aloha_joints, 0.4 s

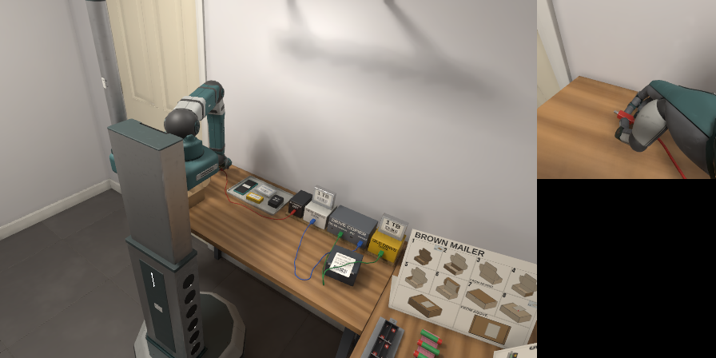R joints -24 82 95 -43 44, 556 253 16, 9 49 -87, 98 -17 0, 1, tips 18 34 106, 18 57 108, 6 44 70. Torso joints 868. Base. Camera -679 -796 1005, 72 43 -54, 54 -84 6
[-0.411, 1.431, 1.660, -0.756, 0.764, 0.01, 0.018, 0.034, 0.106, 0.018, 0.057, 0.108, 0.006, 0.044, 0.070, 0.868, 0.000, 0.000, 0.000]

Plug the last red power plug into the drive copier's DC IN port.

[-0.400, 1.320, 1.774, -0.758, 0.762, 0.00, 0.018, 0.037, 0.104, 0.019, 0.053, 0.105, 0.007, 0.044, 0.066, 0.868, 0.000, 0.000, 0.000]
